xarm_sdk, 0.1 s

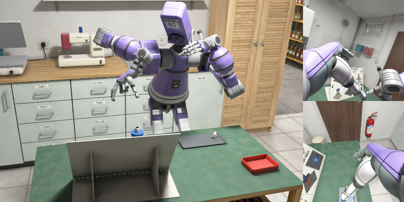R 471 -379 1090, 54 -2 -84, -32 -93 -18, 96, tips 15 -12 123, 24 105 124, 6 106 125, -10 40 67. L 424 -88 1287, 9 -91 -41, -89 10 -44, 96, tips 15 12 123, 21 -106 124, 4 -106 125, -13 -107 122. Base. Camera 1862 -552 1650, -90 20 -38, 20 98 2
right.set_servo_cartesian([470.9, -379.4, 1090.0, -168.2, -30.5, -25.0])
right.set_gripper_position(850)
right.move_thumb(15.1, -12.3, 123.0)
right.move_index(23.9, 105.4, 124.4)
right.move_middle(5.9, 106.2, 125.3)
right.move_ring(-10.2, 40.4, 66.5)
left.set_servo_cartesian([423.6, -88.3, 1286.9, -133.0, -53.4, -137.3])
left.set_gripper_position(850)
left.move_thumb(15.0, 12.0, 123.1)
left.move_index(21.1, -105.6, 124.2)
left.move_middle(4.0, -106.2, 125.3)
left.move_ring(-12.6, -106.9, 121.5)
base.move(0.0, 0.0, 0.0)

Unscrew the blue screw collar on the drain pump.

right.set_servo_cartesian([481.8, -366.2, 1052.7, -172.3, -22.3, -21.7])
right.move_thumb(14.9, -11.9, 123.1)
right.move_index(23.1, 105.6, 124.2)
right.move_ring(-10.2, 40.4, 66.4)
left.set_servo_cartesian([423.8, -88.2, 1286.8, -132.9, -53.4, -137.4])
